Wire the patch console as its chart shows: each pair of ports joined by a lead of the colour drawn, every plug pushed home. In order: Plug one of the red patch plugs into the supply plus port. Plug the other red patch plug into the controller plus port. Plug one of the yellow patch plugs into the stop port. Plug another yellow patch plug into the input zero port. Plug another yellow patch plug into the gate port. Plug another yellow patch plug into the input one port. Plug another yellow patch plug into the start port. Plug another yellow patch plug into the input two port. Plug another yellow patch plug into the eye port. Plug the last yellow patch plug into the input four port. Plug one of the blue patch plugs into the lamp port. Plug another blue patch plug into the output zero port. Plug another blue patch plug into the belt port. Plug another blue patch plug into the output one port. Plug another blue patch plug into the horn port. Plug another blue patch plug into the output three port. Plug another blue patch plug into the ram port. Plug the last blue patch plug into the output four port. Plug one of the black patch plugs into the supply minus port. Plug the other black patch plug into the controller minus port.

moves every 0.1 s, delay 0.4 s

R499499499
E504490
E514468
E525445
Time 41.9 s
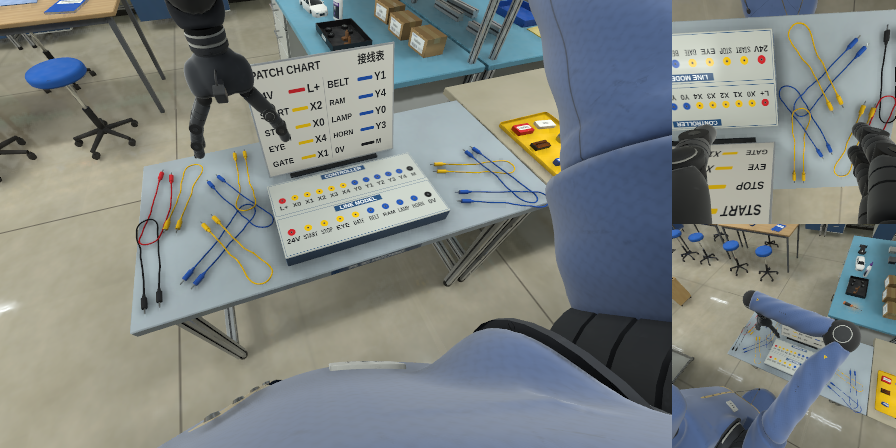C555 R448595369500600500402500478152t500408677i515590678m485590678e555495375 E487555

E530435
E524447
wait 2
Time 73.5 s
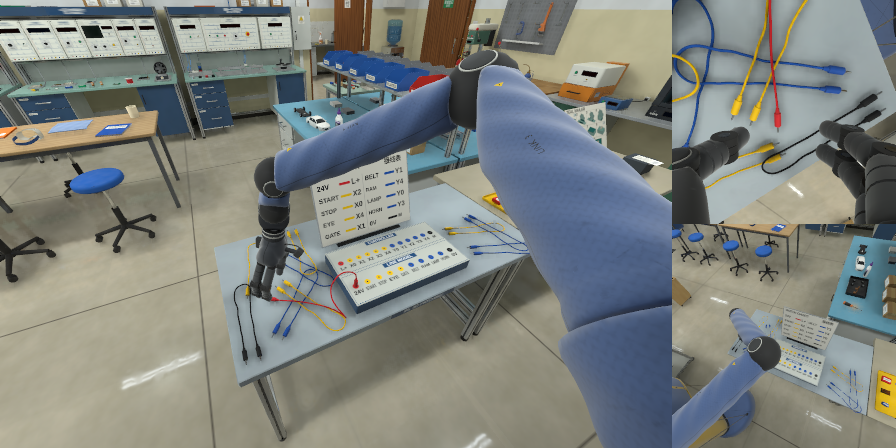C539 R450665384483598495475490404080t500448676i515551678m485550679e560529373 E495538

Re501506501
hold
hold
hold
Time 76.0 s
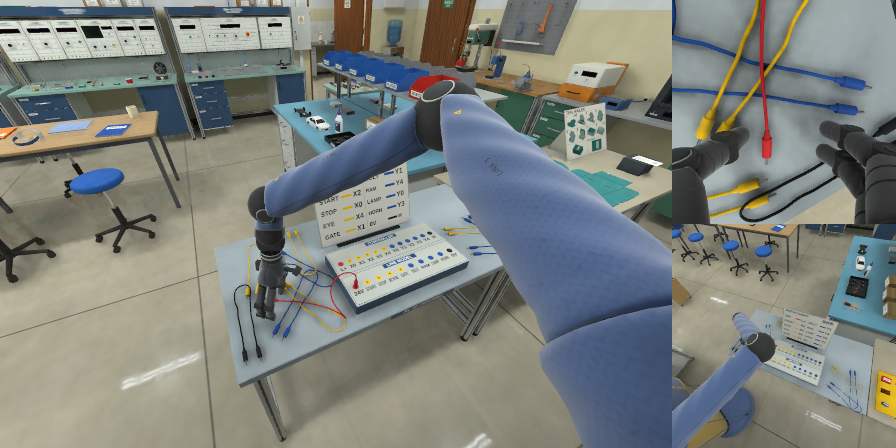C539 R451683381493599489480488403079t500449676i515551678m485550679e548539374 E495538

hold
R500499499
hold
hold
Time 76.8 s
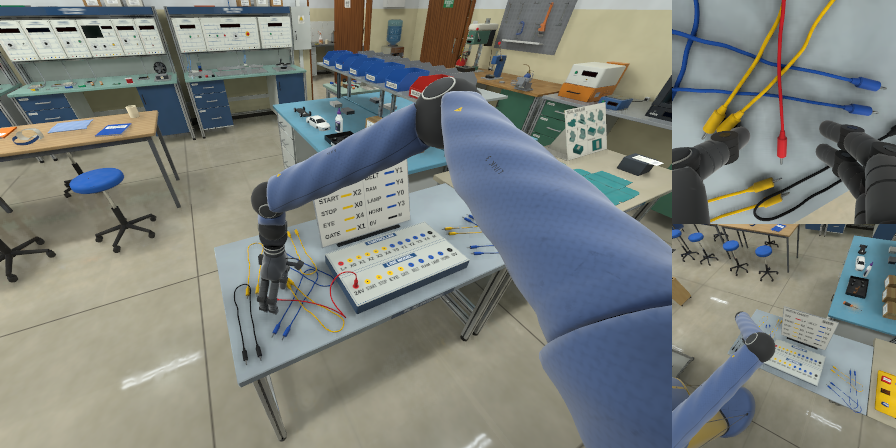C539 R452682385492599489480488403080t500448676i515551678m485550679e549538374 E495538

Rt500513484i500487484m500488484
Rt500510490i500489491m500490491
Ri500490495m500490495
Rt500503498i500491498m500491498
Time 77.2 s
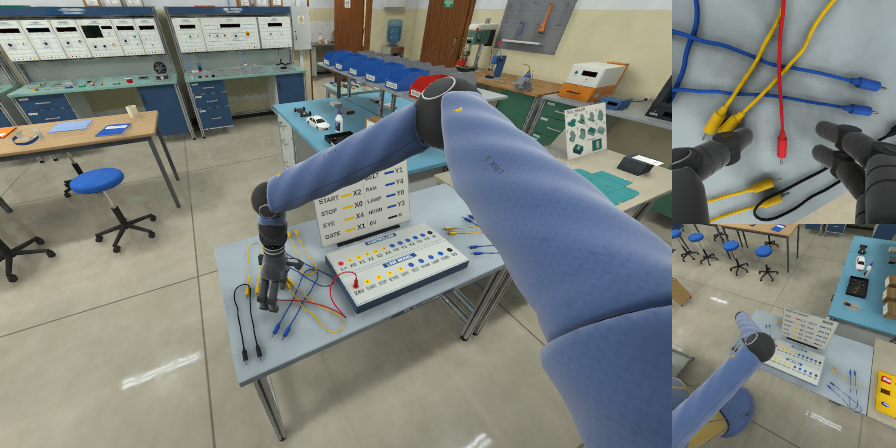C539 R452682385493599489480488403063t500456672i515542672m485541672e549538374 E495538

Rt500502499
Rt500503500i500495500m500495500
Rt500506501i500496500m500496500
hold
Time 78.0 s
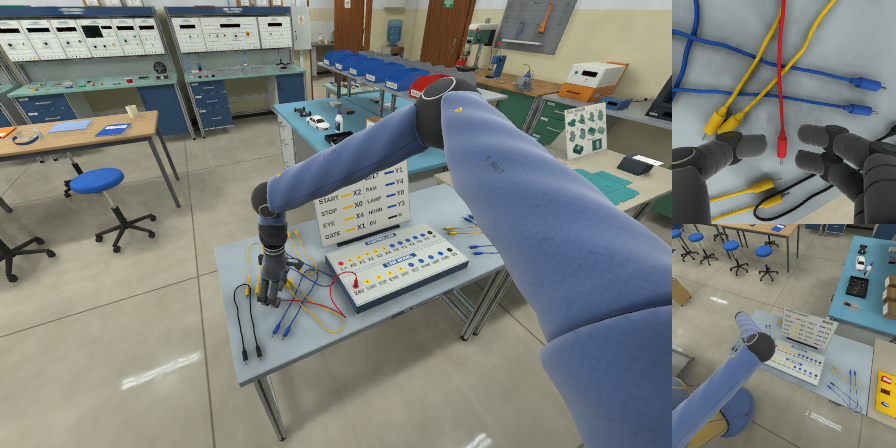C539 R452682385492599489480488403030t500471658i515523660m485523660e549538374 E495538

Rt500500499i500499500m500499500
R499499499t500503499i500498499m500498499
R498502499501500502500t500501501i500502500m500502500
R497505498502501505500
R497509498503501508500m500502501
R496510497503501509500
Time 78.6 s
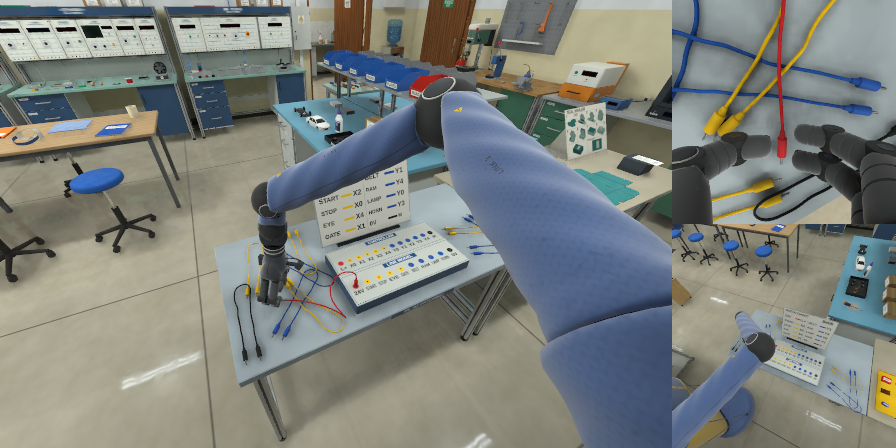C539 R452682385492599489480488403020t500476657i515519660m485519659e549538374 E495538

R497508498502501506500
R498506498
hold
R499500499
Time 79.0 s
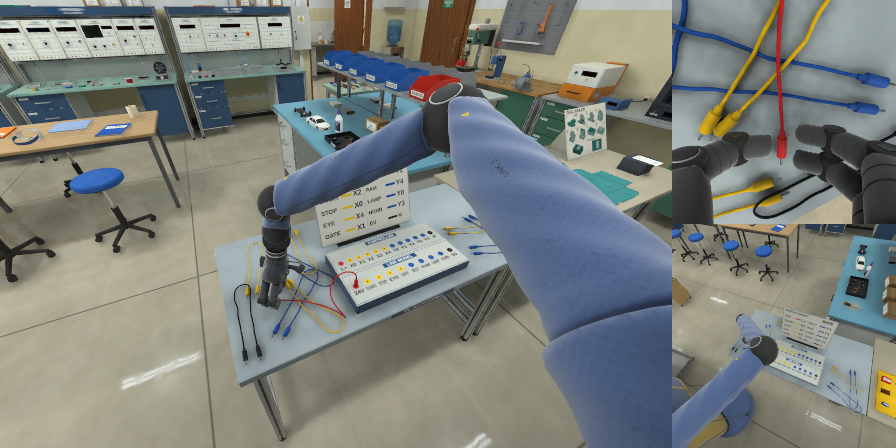C539 R451685385486599491480489403021t500477658i515521660m485521660e554542375 E495538

hold
hold
Rt500505500i500496500m500496500
Rm500495500
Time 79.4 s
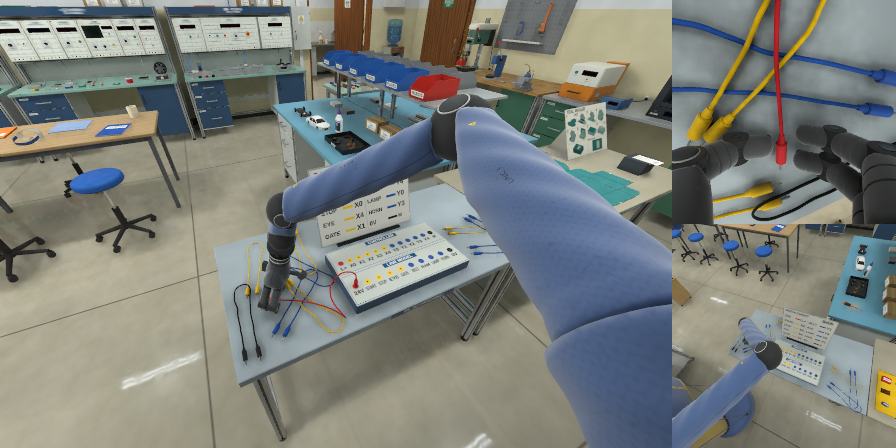C539 R450688384481598493479489403021t500477658i515521660m485521660e557545375 E495538

Rt500505500i500495500m500495500
Rt500503500i500495500m500495500
Rt500503500i500495500m500495500
Rt500503500i500495500m500495500
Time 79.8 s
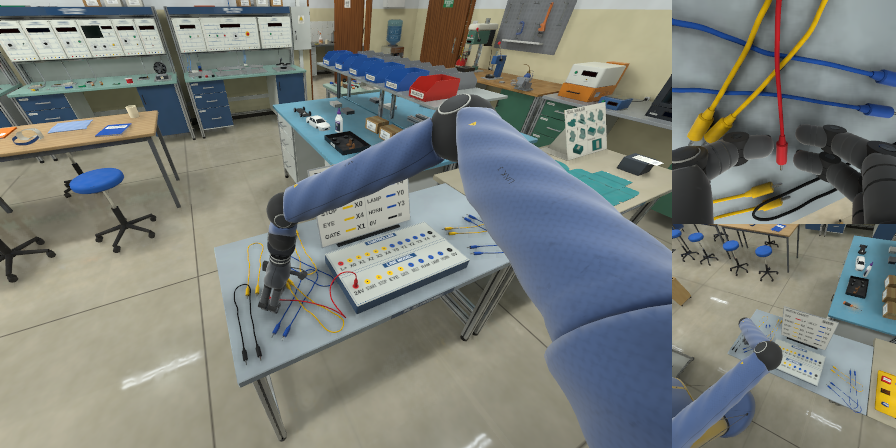C539 R450688384481598493479489403021t500478658i515521660m485521660e558545375 E495538

Rt500503500i500495500m500495500
Rt500498500i500495500m500500499
Rt500498500i500495500m500501499
Ri500495500
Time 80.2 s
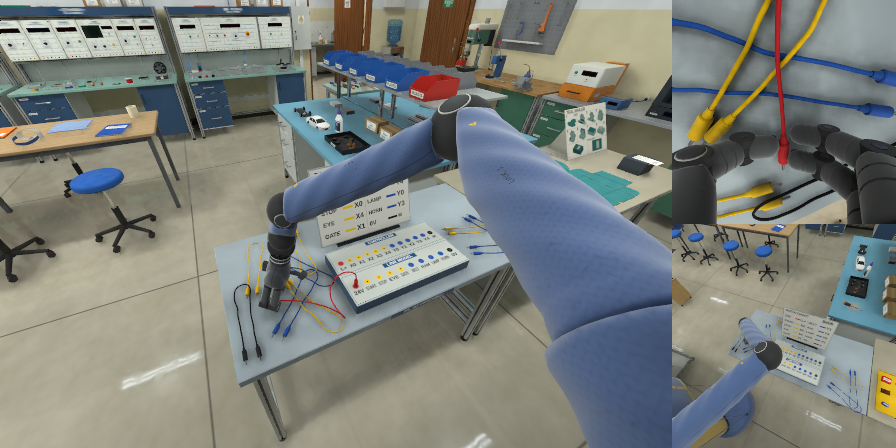C539 R450688384481598493479489403010t500483658i515515660m485515660e558545375 E495538

Ri500495500
Ri500495500
Rt500504498i500498499m500498499
Rt500505498m500497499
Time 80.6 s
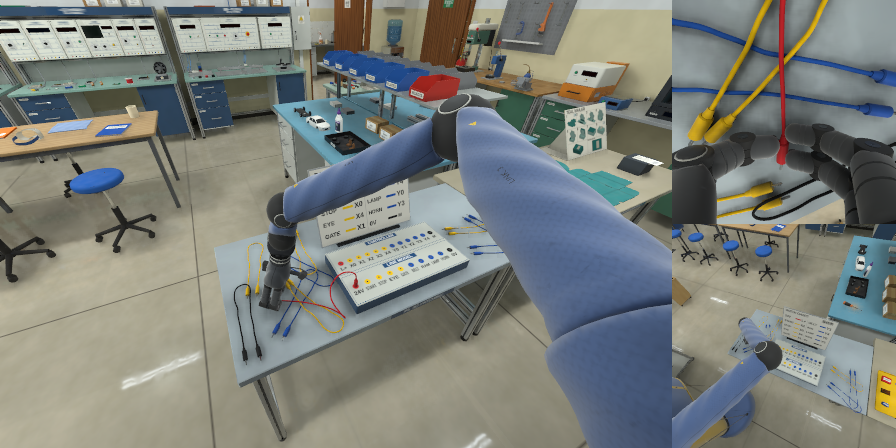C539 R450688385481598493479489403006t500483659i515509660m485513660e558545375 E495538

hold
hold
hold
hold
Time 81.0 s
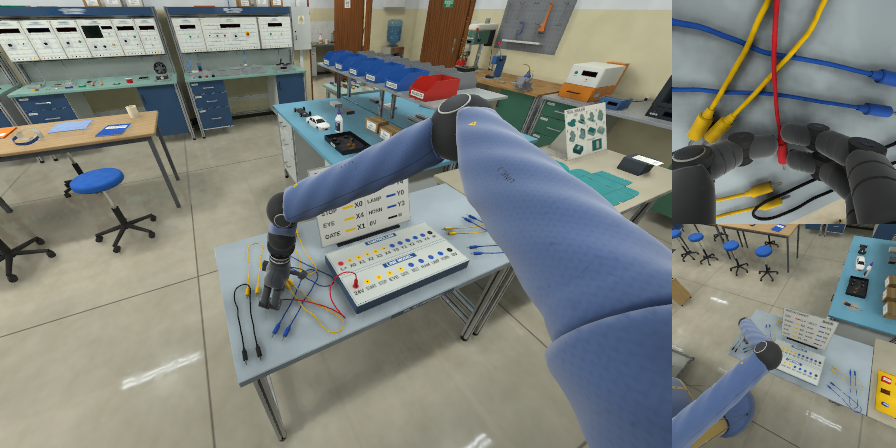C539 R450688385481598493479489403005t500482659i515506660m485514660e558545375 E495538

hold
Rt500501499i500502499m500500499
Rt500497500i500508500m500504500
Rt500495501i500511500m500506500
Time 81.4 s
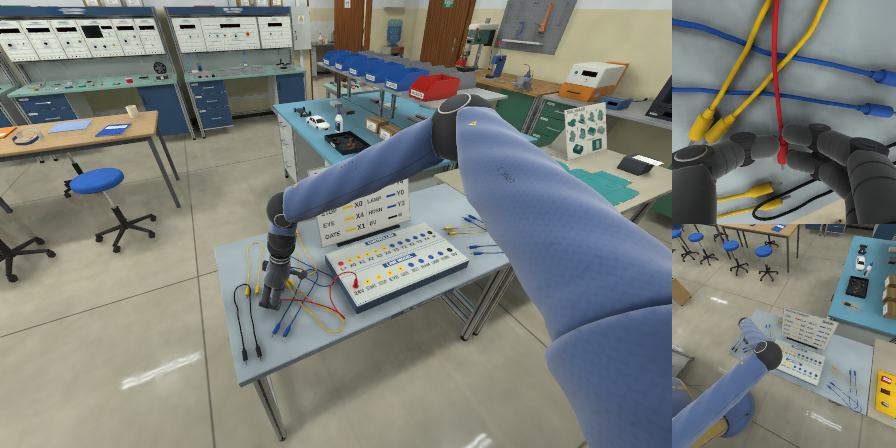C539 R450688385481598493479489403004t500484658i515507660m485513660e558545375 E495538

Rt500495501i500510500
hold
Rt500498500
hold
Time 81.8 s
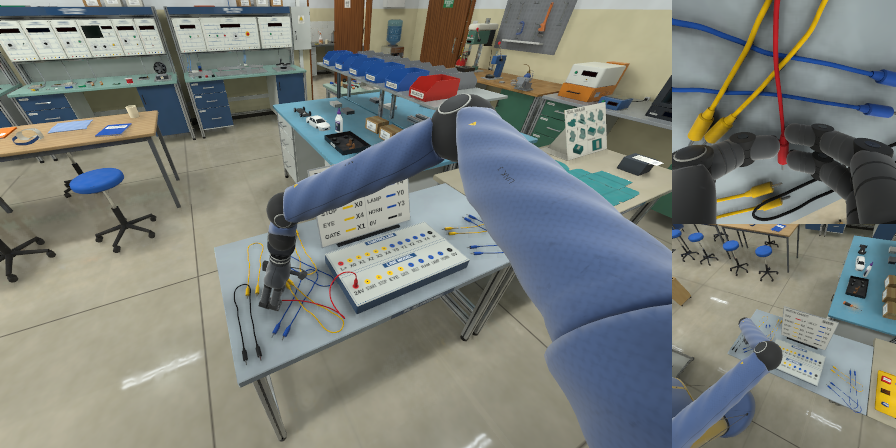C539 R450688384481598493479489403008t500483658i515512660m485515660e558545375 E495538

hold
R498499499
R497499500
hold
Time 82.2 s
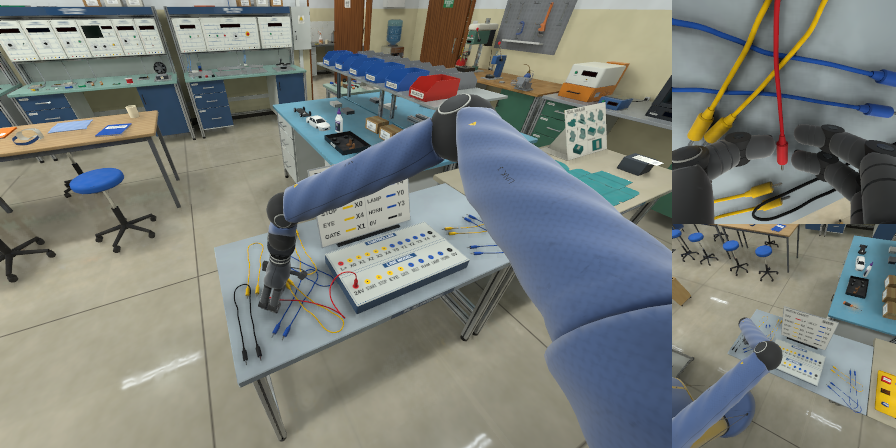C539 R450688384481598493479489403018t500479658i515520660m485519660e558545375 E495538

hold
Rt500502500i500499500m500499500
Rt500506500i500495500m500495500
hold
Ri500495500m500495500
Rt500503500i500495500m500495500
Rt500503500i500495500m500495500
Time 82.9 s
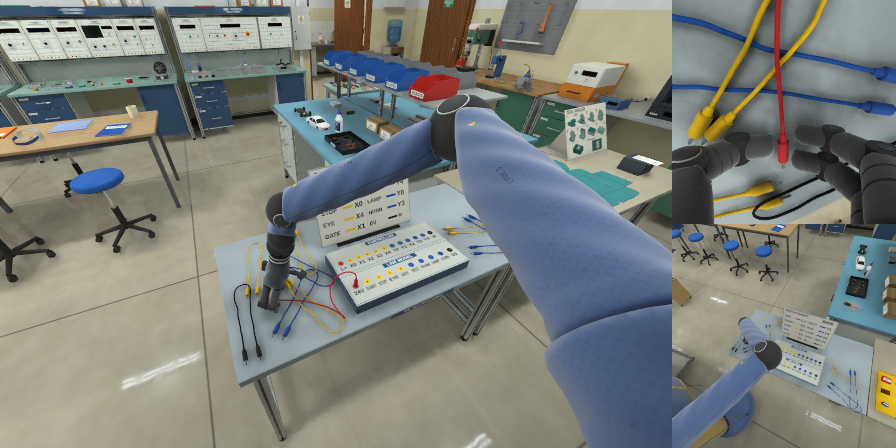C539 R449688385481598493479489403018t500479658i515520660m485519660e557545375 E495538

Rt500498500i500495500m500501500
R499499499i500495500
Rt500503498i500498498m500496498
hold
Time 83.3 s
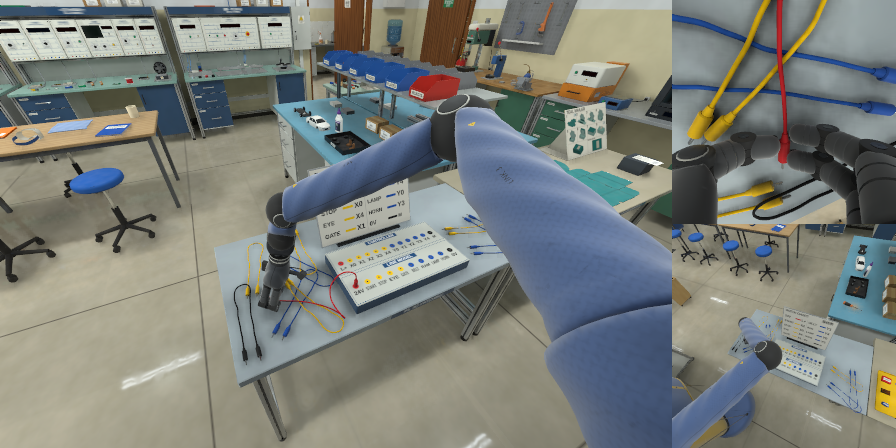C539 R449688385481598493479489403007t500485659i515514660m485514660e557545375 E495538

Ri500500499
hold
Rt500504498i500498499m500496498
hold
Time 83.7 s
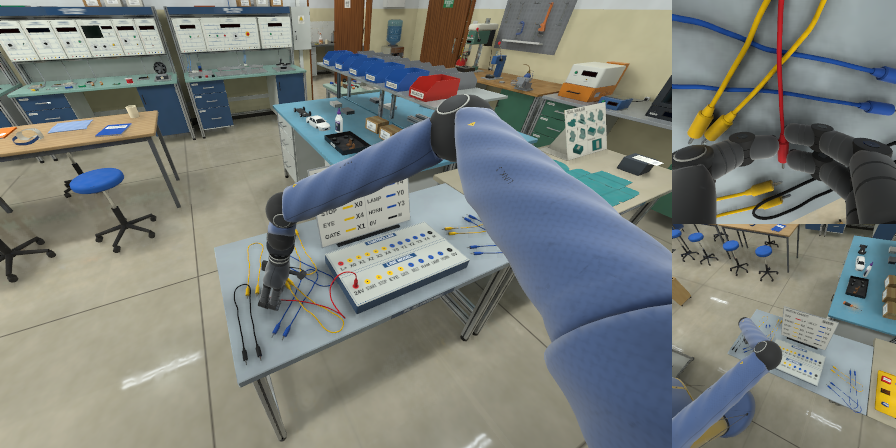C539 R449688385481598493479489403006t500483658i515509660m485514660e557545375 E495538

Rt500505498i500497499m500495498
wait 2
Rt500506497i500496498m500493497
hold
Rt500507496i500495497m500492496
hold
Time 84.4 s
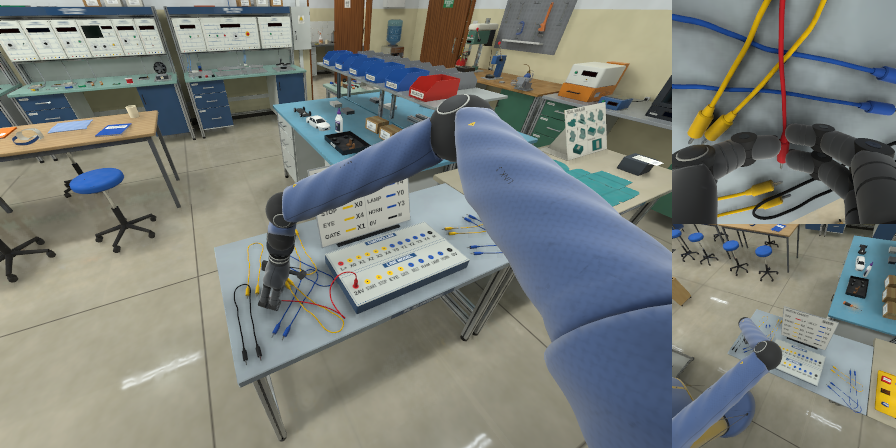C539 R449688385481598493479489403004t500485658i515511660m485513661e557545375 E495538

Rt500508496i500494497
hold
Rt500509495m500491495
hold
Rt500511494i500493496m500490495
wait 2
Rt500512493i500492496m500489494
hold
Rt500513492i500491495m500488493
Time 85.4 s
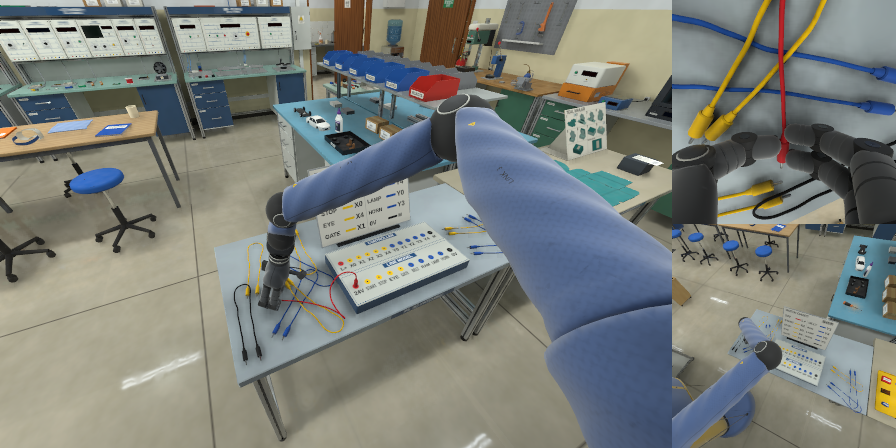C539 R449688385481598493479489403003t500485659i515510659m485513661e557545375 E495538

hold
hold
Rt500514491i500490494m500486493
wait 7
R499497499
R499494499
R499485499
R500476499500502499500
R501469500500507497500
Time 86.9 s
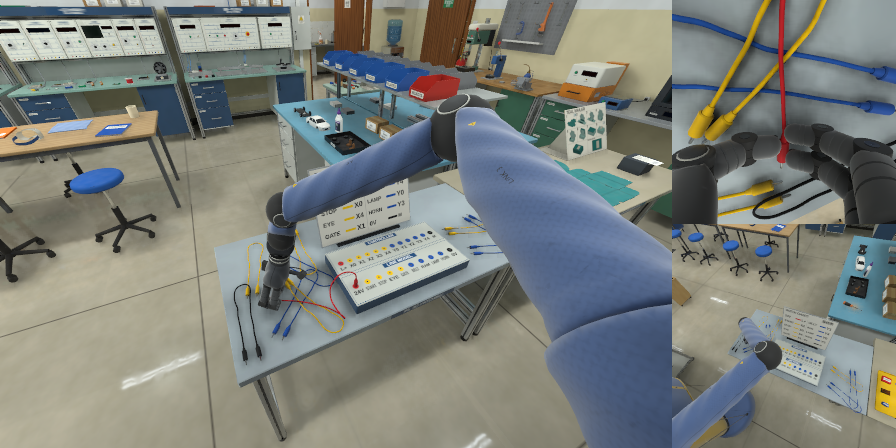C539 R449688385480598493479489403003t500485659i515510660m485513661e557545375 E495538

R502466501499511494500
R503467503497517490500e484478497
R505471504495522488500e478481497
R506472505493525487500
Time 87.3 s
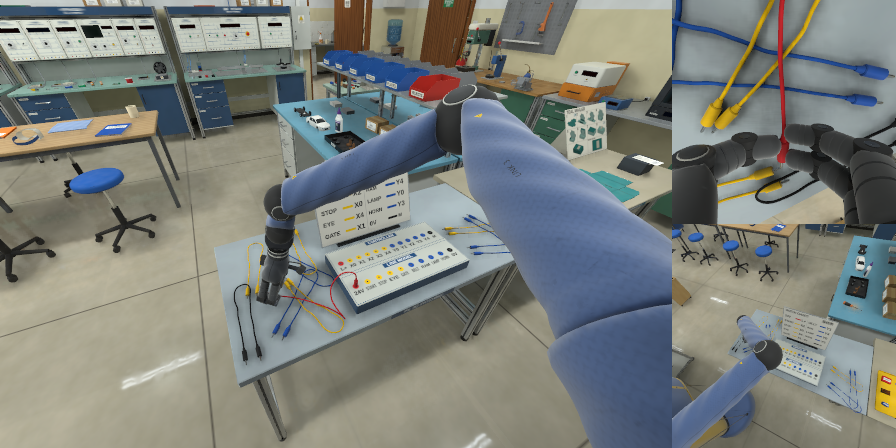C539 R449682385481598493478489403003t500485659i515509660m485513661e559542375 E495538

R509473507492527486500
R510473507490527486500
R509474507489527488500
R510475507488528489500e485492497
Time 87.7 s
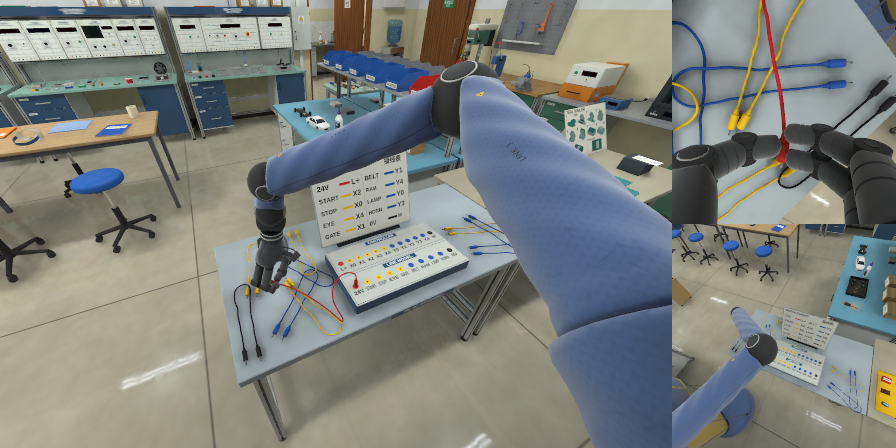C539 R452667386493599492450490414003t500485659i515509659m485513661e554533374 E495538

R512476507487527490500e486486496
R514476509486527492500e491485496
R516478511485527494500e501495499
R519481512485527496500e510501501
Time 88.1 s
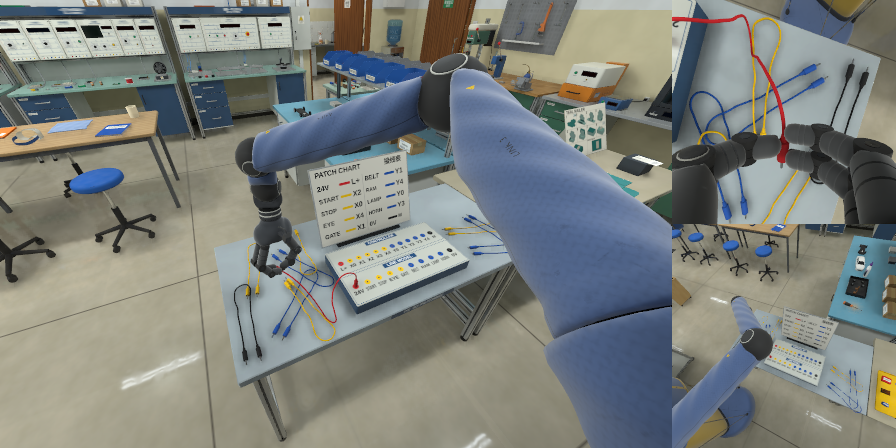C539 R457656389505597477418491444003t500485659i515509659m485513661e549530373 E495538

R521482513484528497500e520506502
R520482512484528499500e529511503
R520483511484527501500e540516503
R521485511485527503500e551528503
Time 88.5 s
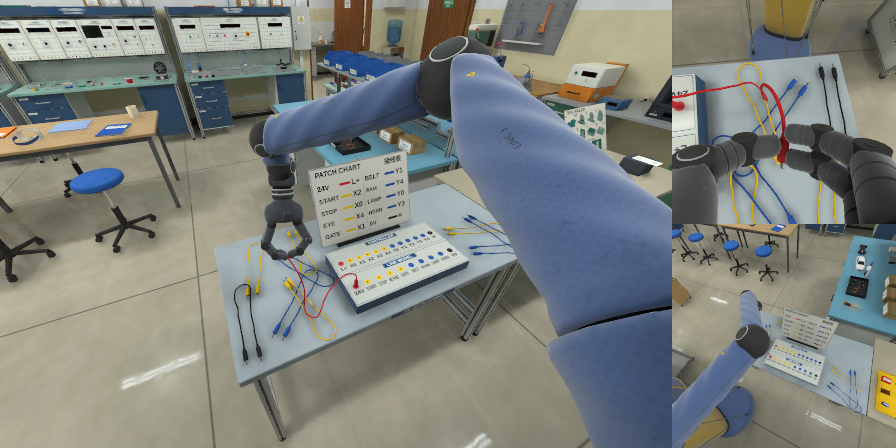C539 R464646393500590456402492484003t500485659i515509659m485513661e548524372 E495538

R521489511485527504500
R522493511486526506500
R523496510487525507500
R523498509488525508500
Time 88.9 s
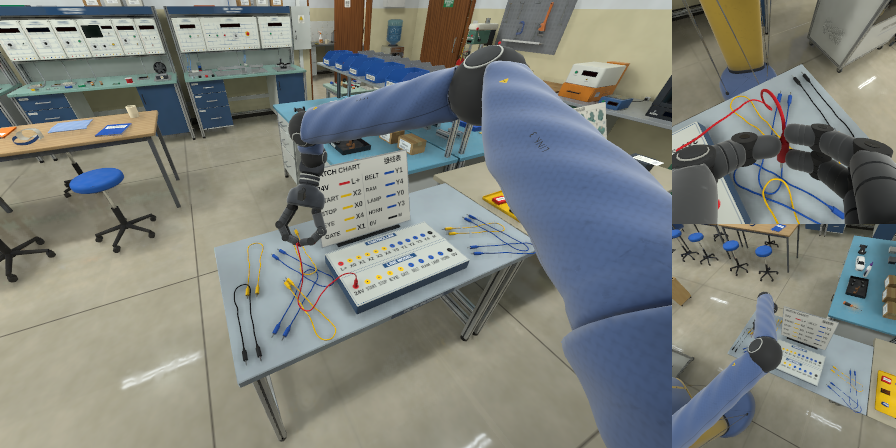C539 R472638398479578441404494527003t500485659i515509659m485513661e562527372 E495538

R523500510490525510500
R522502510491524510500
R520504509492523510500
R517505508493522511500
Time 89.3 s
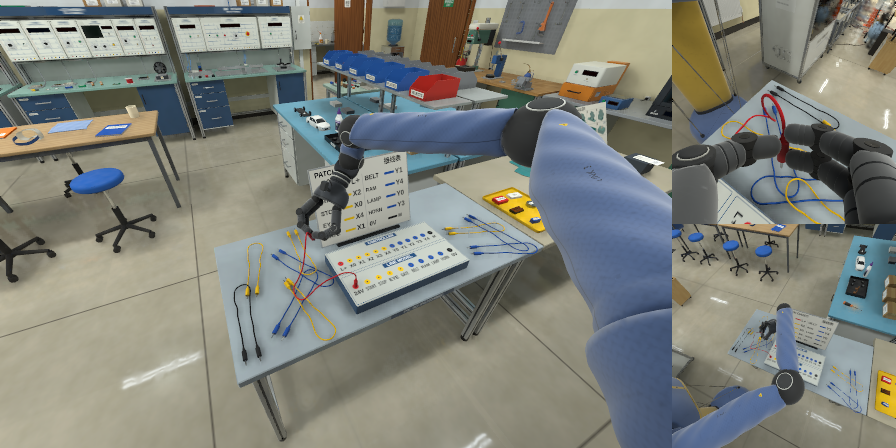C539 R481635404449562440422496562003t500485659i515509659m485513661e592546370 E495538

R519509508494524512500e557555455
R521513508494527514500e560547448
R520517507495526514500e552545446
R517521505497522513500e537547452
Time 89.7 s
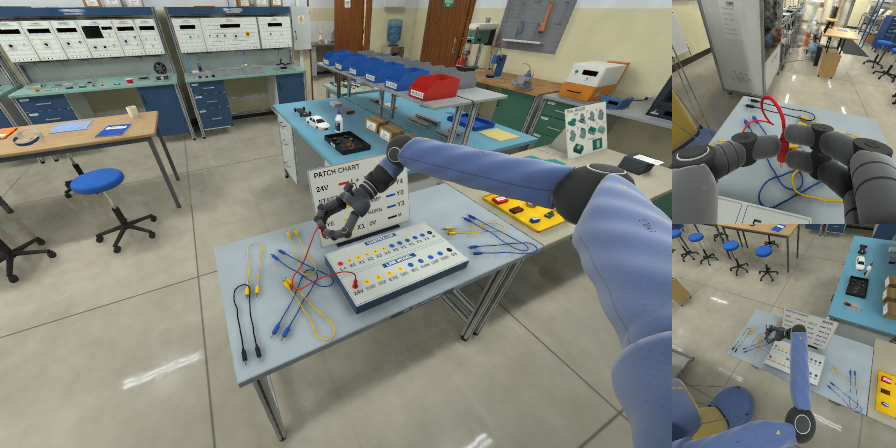C539 R489636409424547456448497586003t500485659i515509660m485513661e621572359 E495538

R512527505499518511500e523544461
R507534504500513508500
R504537503500508505500
R500535501
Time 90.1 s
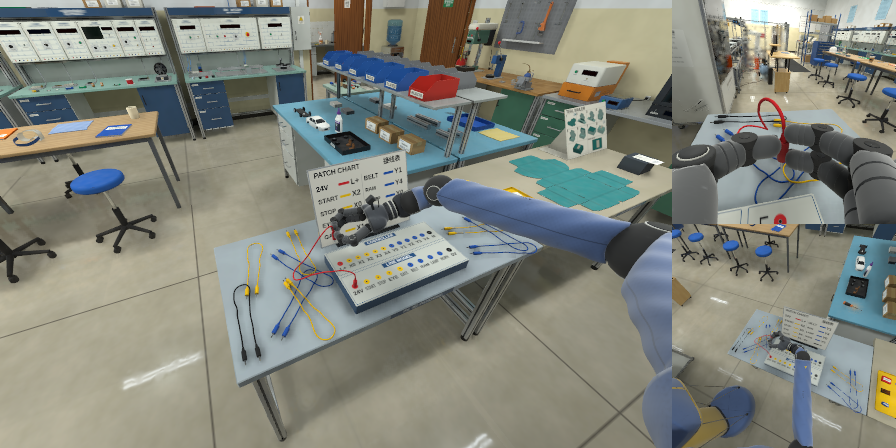C539 R497642414406529483482499598003t500485659i515509659m485513661e644591339 E495538

R498528500500502501500
R498518498
R499508498
hold
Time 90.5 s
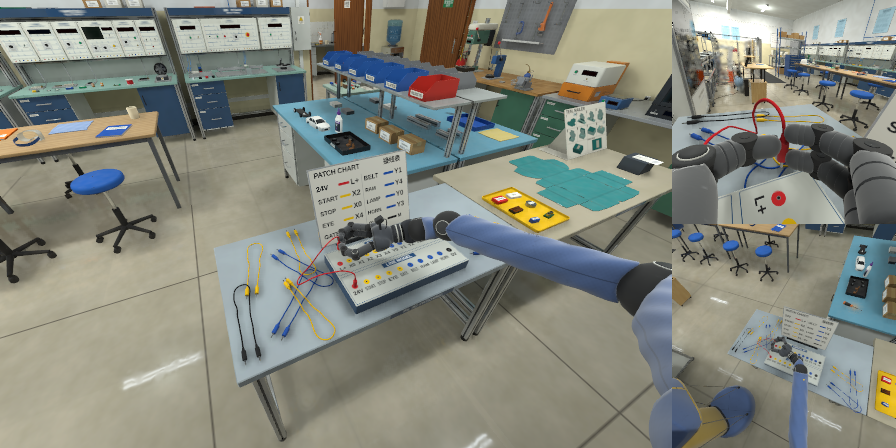C539 R501656416402520498498499600003t500485659i515509659m485513661e650606327 E495538

hold
hold
hold
hold
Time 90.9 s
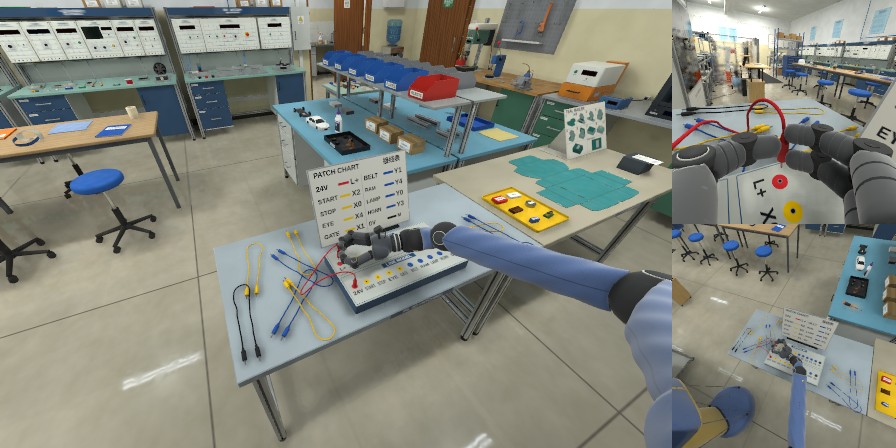C539 R501664416402519499499499600003t500485659i515509659m485513661e648611326 E495538

R500500499
R501502499501500500500
R502504498
R502504498
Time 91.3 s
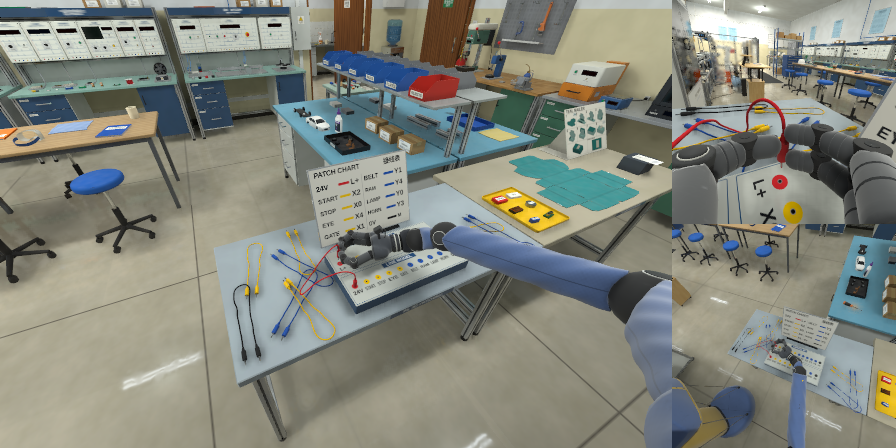C539 R501664416402519499499499600003t500485659i515509659m485513661e648611326 E495538

R501504499500501500500
R500504499
R500504498
R500504498
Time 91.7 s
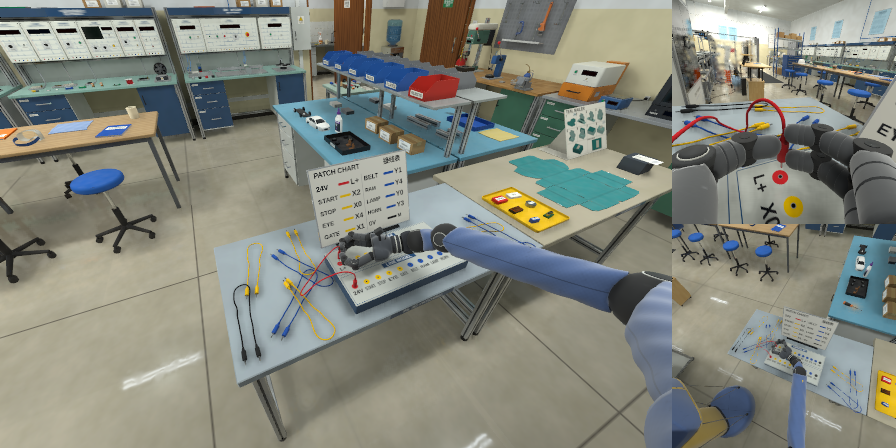C539 R502665416402519499499498600003t500485659i515509659m485513661e648611326 E495538

R499503499
R499502499
R499501498e498498504
R499501498
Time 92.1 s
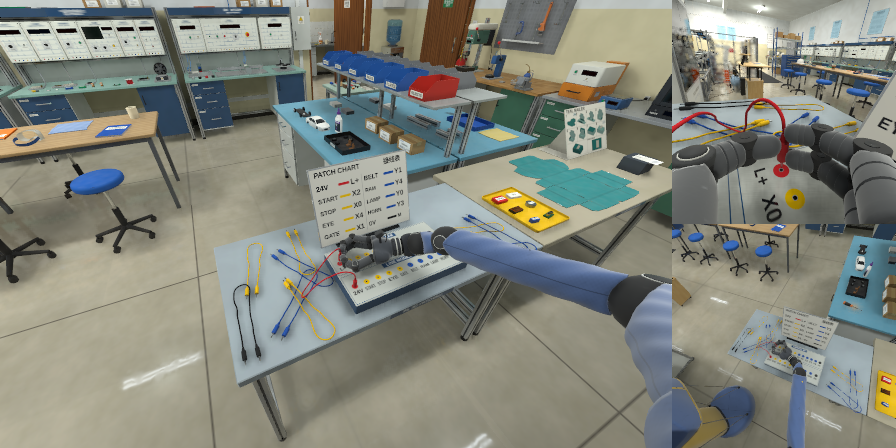C539 R502668416402519500500498600003t500485659i515509659m485513661e648612325 E495538

hold
R499500499
hold
hold
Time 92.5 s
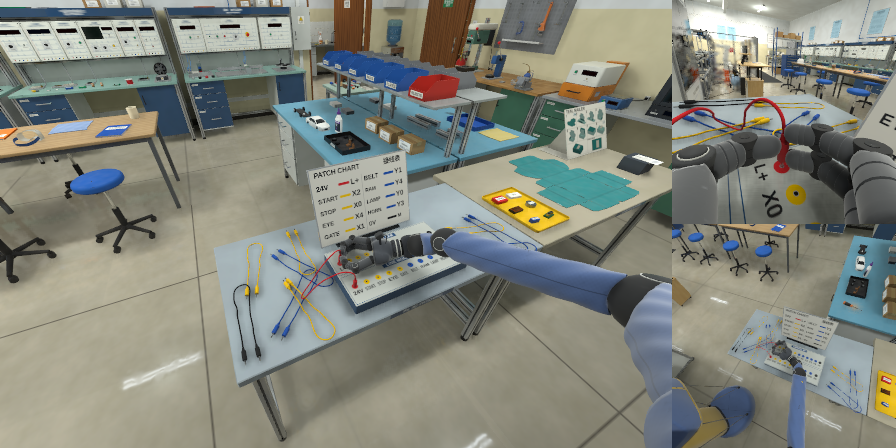C539 R502669416402519500500498600003t500485659i515509659m485513661e648612325 E495538

hold
hold
R499501499
R500504499
R500505498
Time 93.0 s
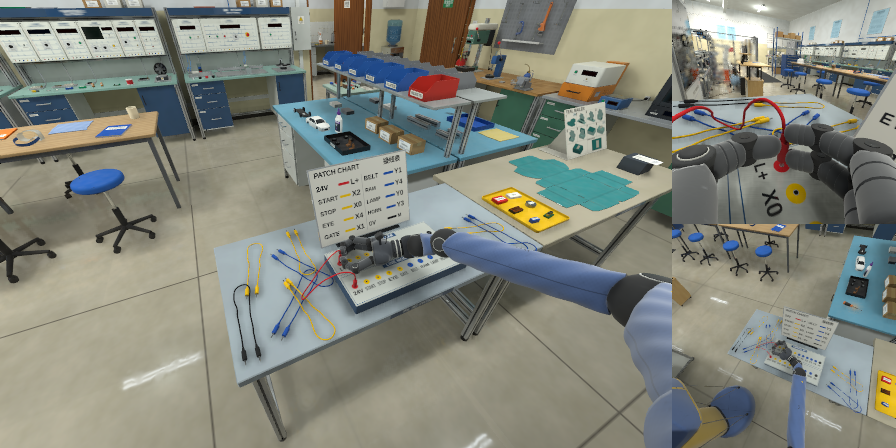C539 R502669416402519500500498600003t500485659i515509659m485513661e648612326 E495538

R500505498
R500507498
R499508499
R499508499
R500507498
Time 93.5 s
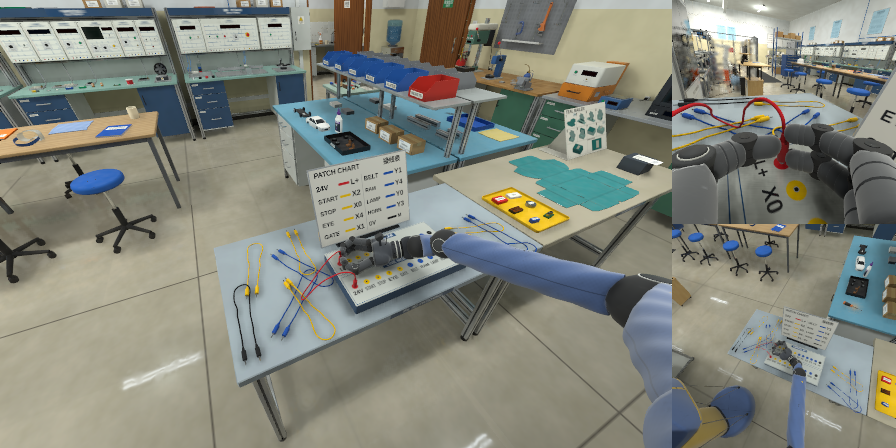C539 R502671416402519500500498600003t500485659i515509659m485513661e648613326 E495538

R500508498
hold
hold
R500499499
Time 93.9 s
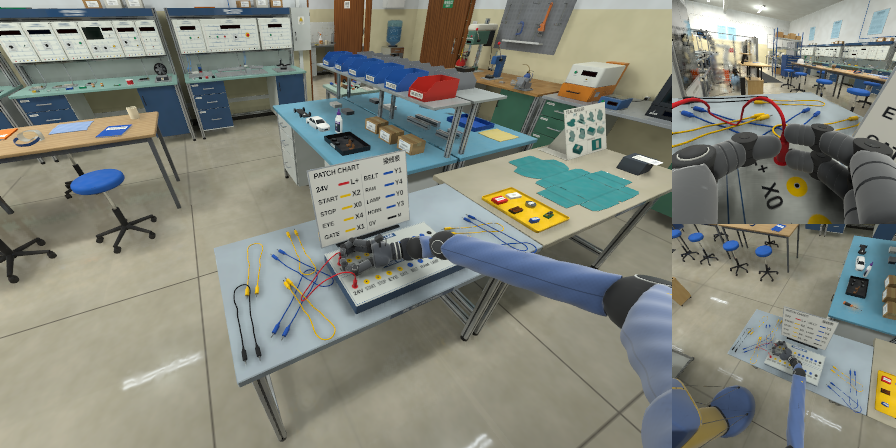C539 R502672416402519500499498600003t500485659i515510660m485513661e647614326 E495538

hold
Rt500515491i500489494m500486492
hold
hold
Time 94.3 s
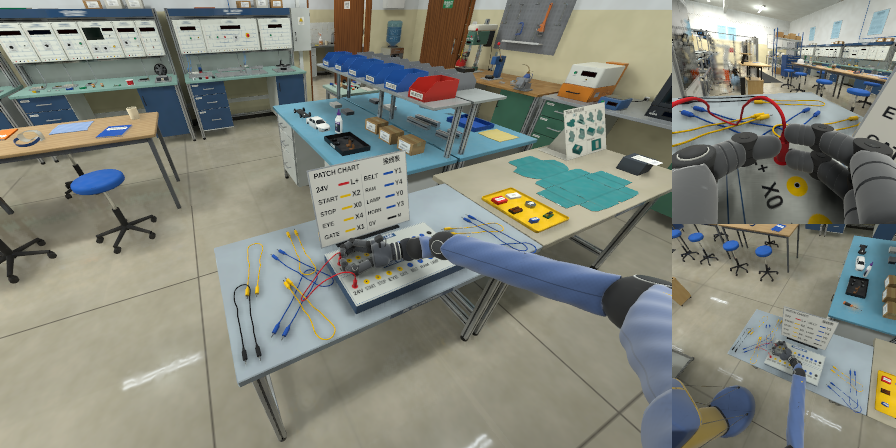C538 R502672417402519500499498600003t500485659i515510660m485513661e647614327 E495538

hold
Rt500513491i500490494m500487492
Rt500505496i500499497m500496495
Rt500495499i500508500m500505498
Rt500492500i500511500m500508499
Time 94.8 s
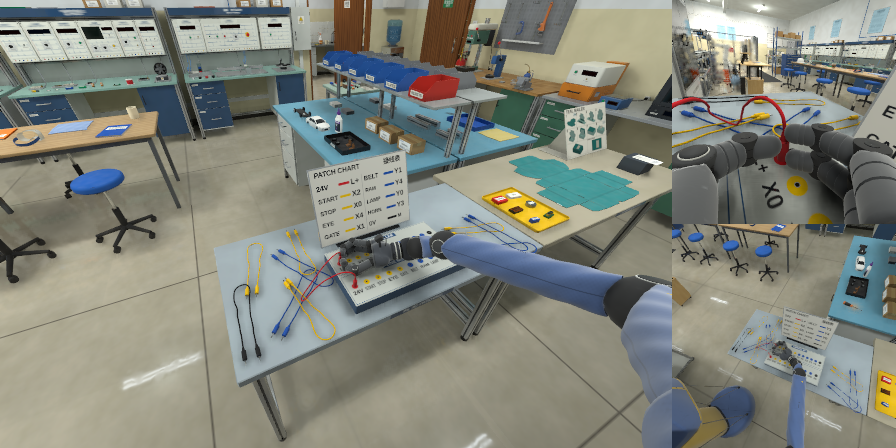C539 R502672416402519500500499600003t500486659i515510660m485513662e647614326 E495538

Rt500491500i500511501m500509500
R499498499500499500500t500495500m500506500
Ri500502500m500502500
R499498499500500500500
R500498499
R503497499
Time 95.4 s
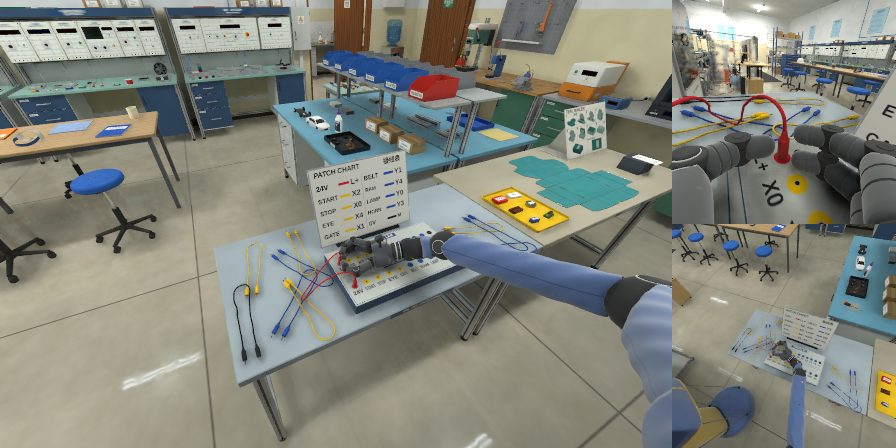C539 R502672416402519500499499600020t500478659i515520660m485520660e647614326 E495538

R507495499
R512492499
R517487499500500499500
R520480499500500498500
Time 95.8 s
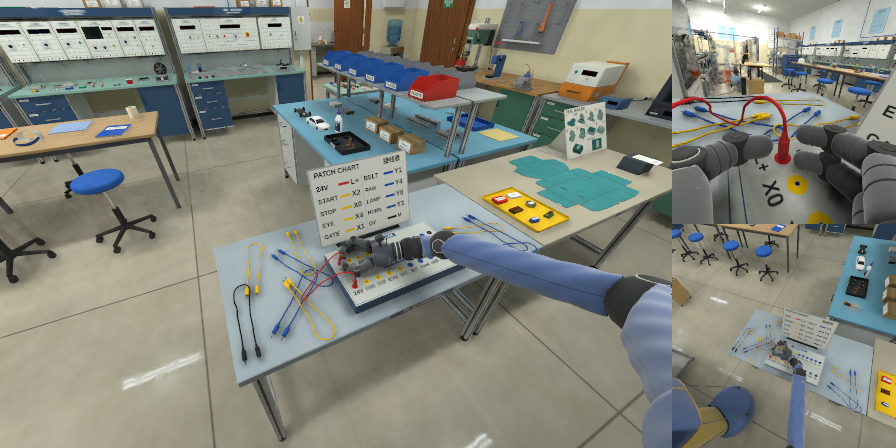C539 R503672416402519499499499600022t500477658i515521660m485521660e647614326 E495538

R521470498500500497500
R523459499500500495500e520468495
R524449499500499493500
R525442500500499491500
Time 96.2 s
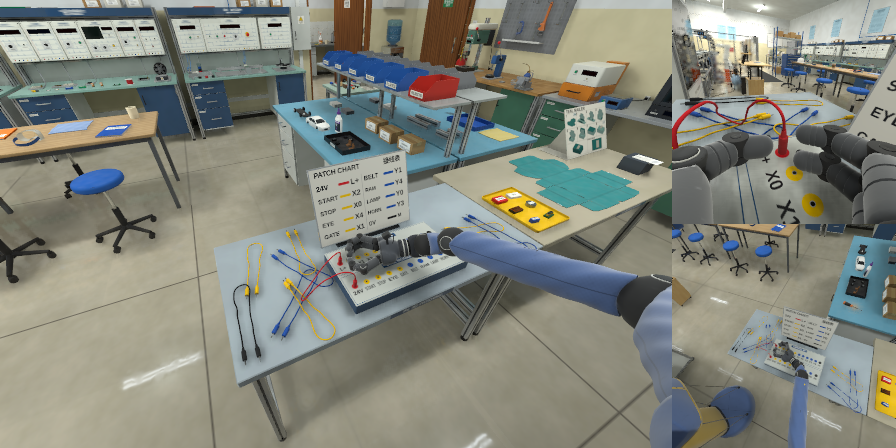C539 R509668416402520500499499600022t500477658i515521660m485521660e650611324 E495538

R523443500500499491500
R520449500500499492500
R515460500500499494500e508472499
R510473499500499496500
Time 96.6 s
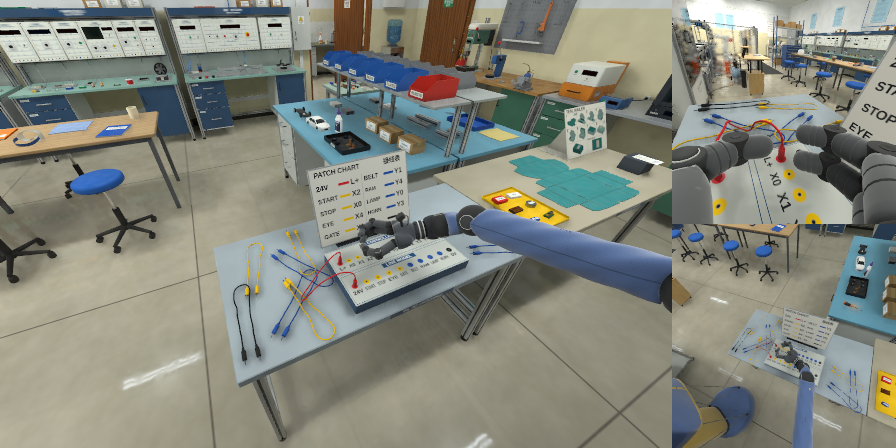C539 R520650416404528500500499600022t500477658i515521660m485521660e659598320 E495538

R505484499
R501493499500500499500
hold
hold
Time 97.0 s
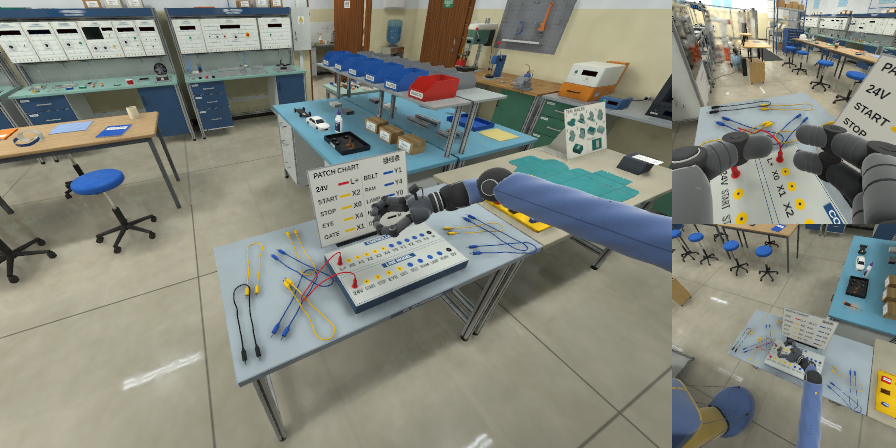C539 R528630416407538500499499600021t500477658i515521660m485521660e665584318 E495538

hold
hold
hold
hold
hold
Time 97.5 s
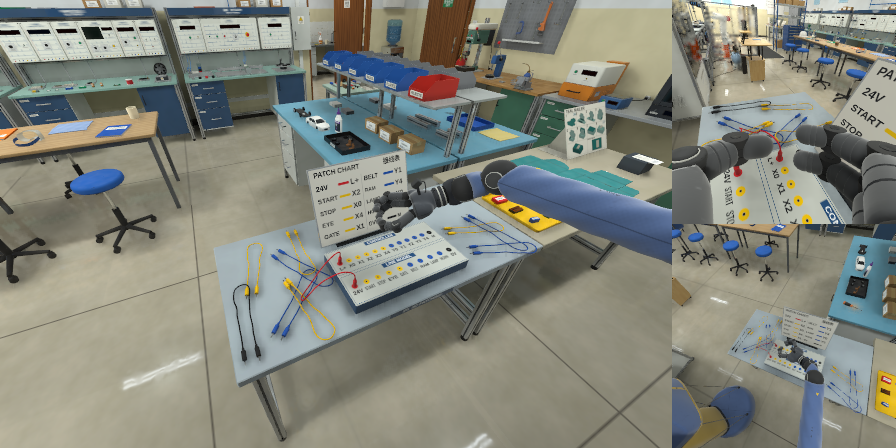C539 R529628416408539500499499600021t500477658i515521660m485521660e666581318 E495538

R495498498500497498500t500492501i500508500m500508500
R489497497500492496500t500485503i500516505m500516505
R481497497501486492500t500483511i500524517m500524517
R474497496503482489500t500479516i500519515m500519515
R469497496504478487500t500485513
R467497495505476486500t500491507i500506504m500506504
R466496494506475486500
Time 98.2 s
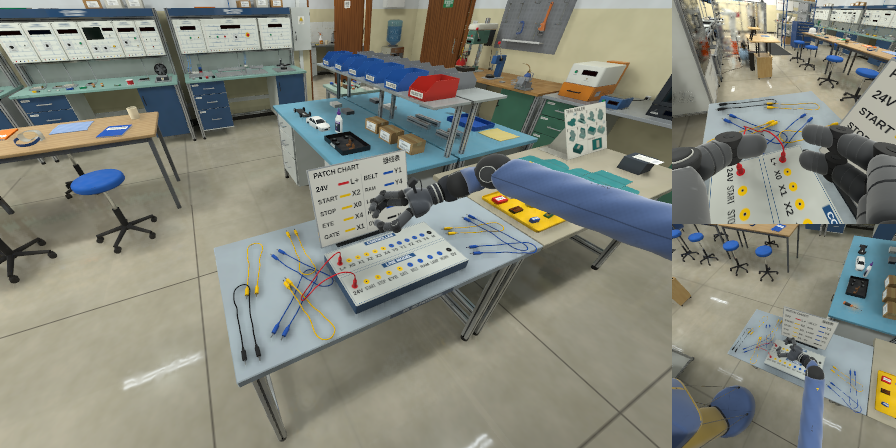C539 R526628416410543493491499600042t500467660i515531663m485531663e663579322 E495538

R466496493508475486500
R466495493509475487500t500499500
R466496493510474487500
R466497493512474488500
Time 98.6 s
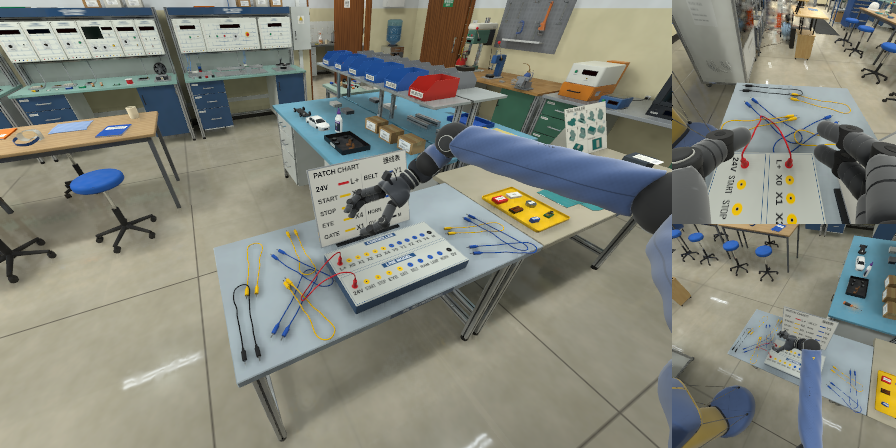C539 R516628413422556472464497593075t500450676i515548676m485548677e645567343 E495538

R464498492513474489500e426447523
R465501490514474491500e428447516
R467506490515473492500e433458511
R469512491516473494500e441473508
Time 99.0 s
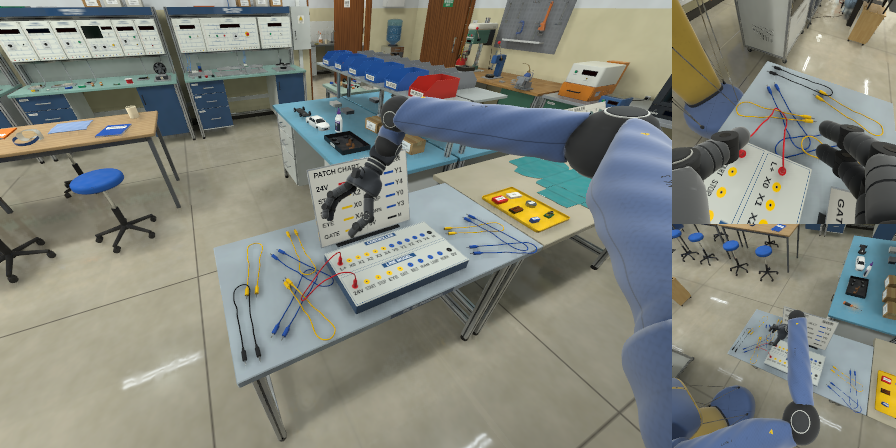C539 R501628410451575455428495569080t500448677i515550678m485550678e617547361 E495538

R472518492517473496500e453482505
R475523492517473498500e463488503
R476525491517473500500
R476525491517474501500
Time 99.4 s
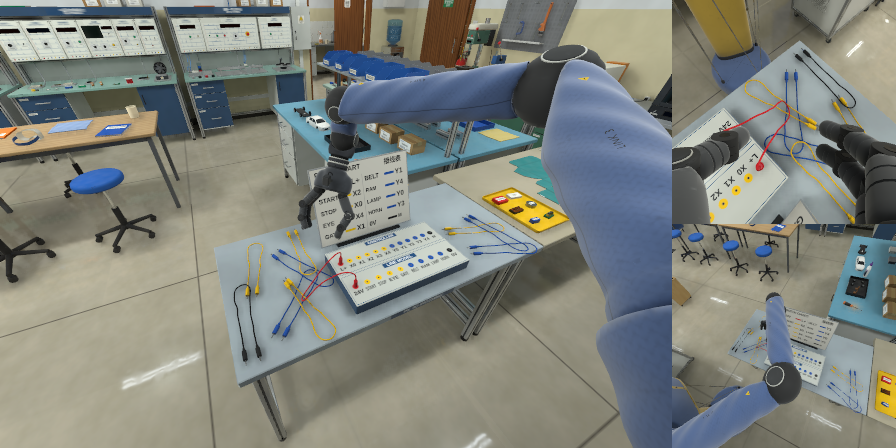C539 R487631407479588458406494534080t500448677i515550678m485550678e588527369 E495538

R476525492517474504500
R476525492516474506500
R478526492515474507500e499504501
R478528492514475509500
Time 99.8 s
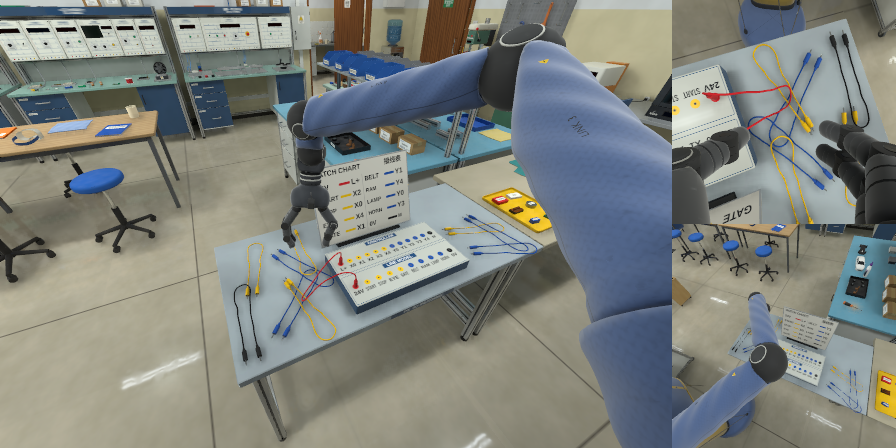C539 R477642404495597476401492491080t500448677i515550678m485550678e572520370 E495538

R481531492512478509500
R485536493509482508500
R489538496506488507500e505528506
R493536498504494505500e502526505
